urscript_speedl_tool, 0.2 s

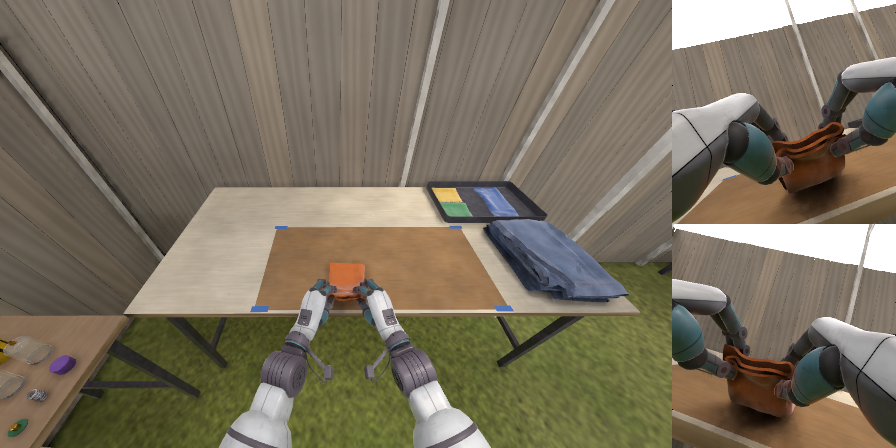R 76 656 385, -39 59 70, 0 -76 65, 4, tips 22 49 154, 30 72 156, 6 74 155. L -17 656 384, 39 60 70, 0 76 -65, 5, tips 21 -49 153, 30 -74 155, 5 -74 155. Base. Head 0 42. Camera 1550, 0 67 74, 100 0 0

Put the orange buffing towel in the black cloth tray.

speedl(in_tool([0.005, 0.087, -0.015, 0.11, 0.00, 0.04]), a=5) # right
rq_move(255) # right
set_thumb([0.000, 0.000, 0.000]) # right
set_index([0.000, 0.000, 0.000]) # right
set_middle([0.000, 0.000, 0.000]) # right
speedl(in_tool([0.007, -0.080, -0.016, -0.10, 0.01, -0.04]), a=5) # left
rq_move(255) # left
set_thumb([0.000, 0.000, 0.000]) # left
set_index([0.000, 0.000, 0.000]) # left
set_middle([0.000, 0.000, 0.000]) # left
set_base([0.000, 0.000, 0.00])
set_head([0.00, 0.00])
